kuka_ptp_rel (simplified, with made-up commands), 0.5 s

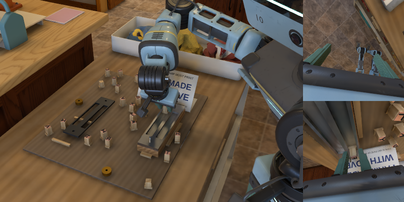R joints 144 56 -119 124 -81 105 13, 369 -347 67, -32 -42 -85, 79 -61 0, 26. L joints 161 59 -87 108 120 -115 57, 414 307 329, 0 0 -100, 0 -100 0, 110. Torso joints 280. Base. Camera 630 496 737, -20 -78 -59, -97 23 2

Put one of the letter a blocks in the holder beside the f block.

R: PTP_REL {A1 1.88, A2 0.59, A3 1.36, A4 0.49, A5 2.12, A6 2.12, A7 -0.17}
R: GRIP(25.2)
